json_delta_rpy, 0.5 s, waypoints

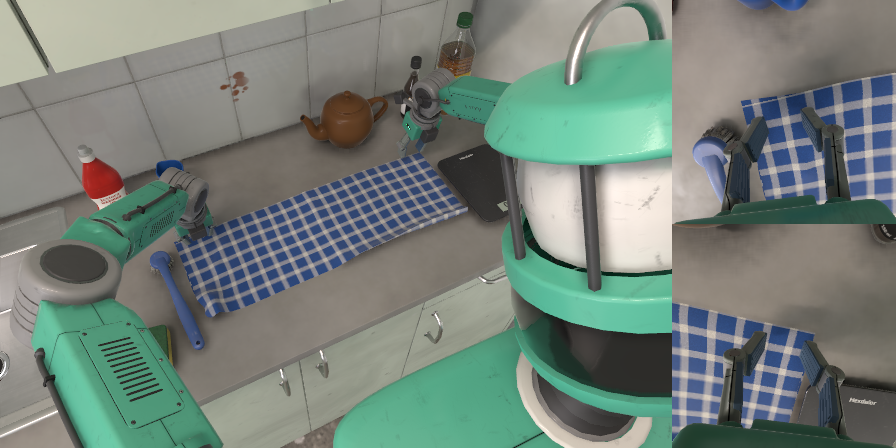R 741 -297 43, 21 1 -98, 3 -100 0, 40. L 697 265 38, 30 3 -95, 9 -100 0, 39. Base. Camera 12 226 884, 55 -24 -80, -40 -92 0

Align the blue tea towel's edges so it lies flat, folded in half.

{"right": {"position": {"x": 6.9, "y": -1.2, "z": -20.1}, "rotation": {"roll": -0.2, "pitch": 1.1, "yaw": -0.6}}, "left": {"position": {"x": 2.2, "y": 0.8, "z": -19.7}, "rotation": {"roll": 0.0, "pitch": -0.1, "yaw": 0.0}}, "base": {"forward": -0.1, "left": -0.2, "turn_left": 0.0}}
